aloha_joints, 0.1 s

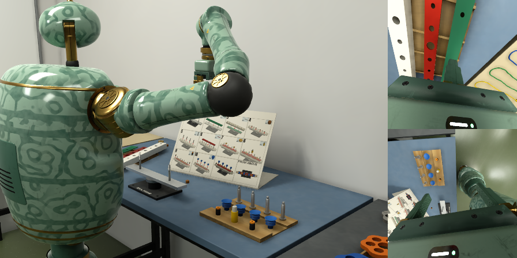R joints 138 77 -89 126 -123 157 -110, 288 -338 387, 0 0 -100, -99 -17 0, 110. L joints 73 56 -66 54 110 -105 48, 525 539 87, -1 0 -100, -34 94 0, 0. Torso joints 356. Base. Camera -510 -1134 586, 66 72 -23, 74 -67 -1
[1.275, 0.985, -1.152, 0.943, 1.921, -1.829, 0.842, 0.00, 2.410, 1.336, -1.557, 2.199, -2.146, 2.738, -1.914, 1.00, 0.356, 0.000, 0.000, 0.000]

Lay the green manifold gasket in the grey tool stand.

[1.274, 0.984, -1.151, 0.945, 1.920, -1.828, 0.844, 0.36, 2.410, 1.336, -1.557, 2.199, -2.146, 2.738, -1.914, 1.00, 0.356, 0.000, 0.000, 0.000]
